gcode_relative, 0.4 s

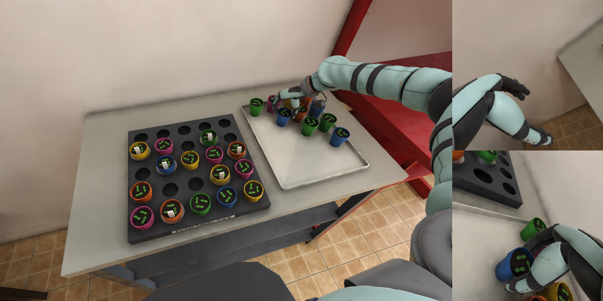R 571 -393 57, 0 0 -100, 73 68 0, 48, tips 12 4 105, 18 63 105, 3 65 105. L 428 349 263, 0 0 -100, -97 -26 0, 68, tips 13 1 105, 18 -80 106, 3 -80 106. Base. Head -18 48. Camera 107 -24 553, 58 -21 -79, -31 -95 2

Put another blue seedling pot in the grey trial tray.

T1 G91 G1 X0.4 Y0.2 Z19.5 A0.0 B0.0 C0.0 S28.9
T1 M100 (thumb) 0.9 15.2 -1.0
T1 M100 (index) 0.1 -4.6 -2.1
T1 M100 (middle) 0.0 -4.1 -1.0
T2 G91 G1 X0.0 Y0.0 Z0.0 A0.0 B0.0 C0.0 S68.9
